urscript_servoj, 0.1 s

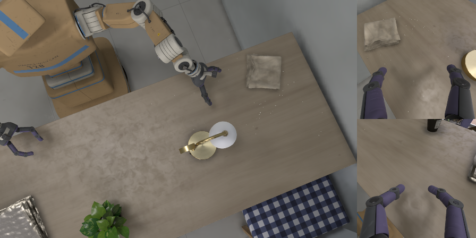R joints 130 44 -78 122 -72 1 -132, 486 -141 837, 56 44 -70, 62 -79 0, 50, tips 0 -33 146, 0 33 146. L joints 153 45 -131 55 -84 -2 -130, 528 638 866, 38 48 -79, 79 -62 0, 126, tips 0 75 146, 0 -74 146. Torso joints 169. Camera 772 382 1937, -16 6 -99, 37 93 0
servoj([2.2740, 0.7681, -1.3645, 2.1317, -1.2541, 0.0107, -2.3054]) # right
rq_move(154) # right
set_thumb([0.000, -0.033, 0.146]) # right
set_index([0.000, 0.033, 0.146]) # right
servoj([2.6787, 0.7907, -2.2805, 0.9599, -1.4624, -0.0371, -2.2637]) # left
rq_move(0) # left
set_thumb([0.000, 0.075, 0.146]) # left
set_index([0.000, -0.074, 0.146]) # left
set_torso([0.169])

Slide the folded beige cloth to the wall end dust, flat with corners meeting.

halt
